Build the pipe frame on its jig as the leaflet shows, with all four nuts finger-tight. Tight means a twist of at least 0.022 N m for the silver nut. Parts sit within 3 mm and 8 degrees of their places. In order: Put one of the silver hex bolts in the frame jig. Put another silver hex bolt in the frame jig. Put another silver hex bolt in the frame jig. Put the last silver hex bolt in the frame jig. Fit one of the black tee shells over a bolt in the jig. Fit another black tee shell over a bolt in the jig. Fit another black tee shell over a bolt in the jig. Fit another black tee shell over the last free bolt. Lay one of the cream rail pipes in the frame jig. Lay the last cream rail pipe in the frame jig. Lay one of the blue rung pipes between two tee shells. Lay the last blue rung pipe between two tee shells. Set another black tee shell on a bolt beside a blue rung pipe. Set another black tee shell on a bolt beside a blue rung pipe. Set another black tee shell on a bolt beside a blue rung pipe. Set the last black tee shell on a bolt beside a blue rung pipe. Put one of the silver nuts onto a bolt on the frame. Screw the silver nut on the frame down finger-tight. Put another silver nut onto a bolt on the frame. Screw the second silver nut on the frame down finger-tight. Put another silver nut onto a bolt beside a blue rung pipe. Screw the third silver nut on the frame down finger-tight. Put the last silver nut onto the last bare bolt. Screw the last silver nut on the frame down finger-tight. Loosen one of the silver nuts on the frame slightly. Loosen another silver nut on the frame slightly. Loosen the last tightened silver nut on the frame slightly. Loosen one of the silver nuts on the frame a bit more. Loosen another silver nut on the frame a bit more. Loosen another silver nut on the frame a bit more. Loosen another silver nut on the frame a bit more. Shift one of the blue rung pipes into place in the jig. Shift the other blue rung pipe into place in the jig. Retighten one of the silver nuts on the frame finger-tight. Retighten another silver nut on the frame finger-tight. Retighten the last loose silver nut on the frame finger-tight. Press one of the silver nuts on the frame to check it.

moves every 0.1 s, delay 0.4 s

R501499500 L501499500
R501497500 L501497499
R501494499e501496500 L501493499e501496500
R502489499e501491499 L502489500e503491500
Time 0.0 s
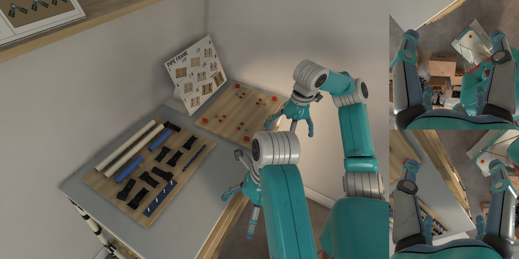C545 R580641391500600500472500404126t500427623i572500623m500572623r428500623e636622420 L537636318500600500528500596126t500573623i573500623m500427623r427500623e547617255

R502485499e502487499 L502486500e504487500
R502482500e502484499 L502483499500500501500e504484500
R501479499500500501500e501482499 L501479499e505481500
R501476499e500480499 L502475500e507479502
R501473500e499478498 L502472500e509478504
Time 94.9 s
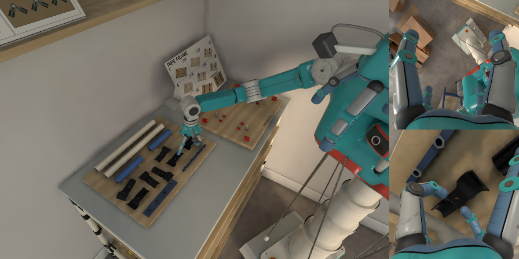C545 R494702432500600500416500554030t500479611i597500608m500522611r406500610e562646456 L559559309500600500448500585126t500573623i573500623m500427623r427500623e619539286

Ri497500503r501500500
Rt500504498i496500503m500494497r501500501
R501498500i497500503r501500501
R500493500t500505498i497500502m500493497r501500500
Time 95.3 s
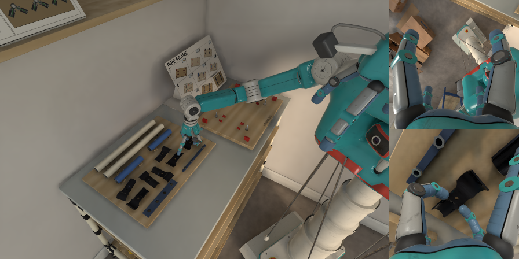C545 R494702432500600500416500554027t500480612i597500608m500520612r406500611e562646456 L559559309500600500448500585126t500573623i573500623m500427623r427500623e619539286

R500487501i495500504m500492496r501500501
R500478501t500506497i495500504m500491495r502500501
R501470501i495500504m500490495r505500503
R503463502t500507496m500489494r504500503
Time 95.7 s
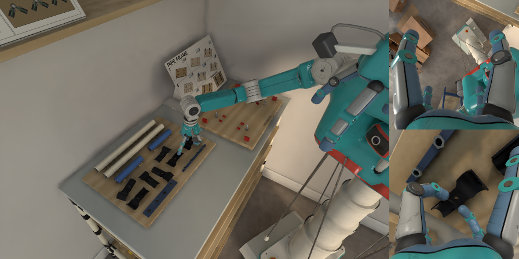C545 R494702432500600500416500554025t500480611i592500612m500519611r409500613e562646456 L559559309500600500448500585126t500573623i573500623m500427623r427500623e619539286

R506461504t500508495i499500501m500488493r506500504
R510472507m500487492r506500503
R513487508t500509495i499500500r505500503e509493515
R510495506i499500501r505500502
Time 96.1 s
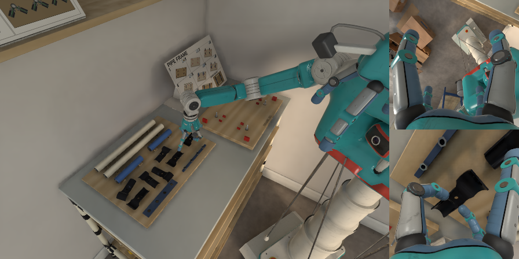C545 R494692432500600500416500554025t500480611i588500616m500519611r413500615e561643459 L559559309500600500448500585126t500573623i573500623m500427623r427500623e619539286

Ri499500501r505500503
Rt500509494i496500502
Ri498500501r504500502
R502498502
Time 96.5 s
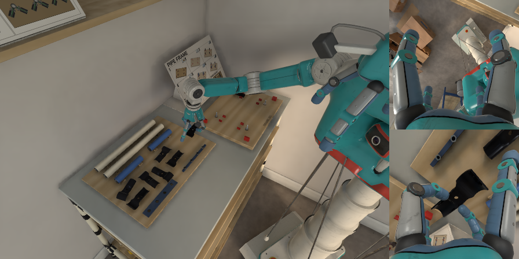C545 R498683435500600500416500554025t500480611i586500617m500519611r418500619e564640465 L559559309500600500448500585126t500573623i573500623m500427623r427500623e619539286

R511496508500495500500
R522494516500489500500
R535493525500483500500
R546492533500479500500
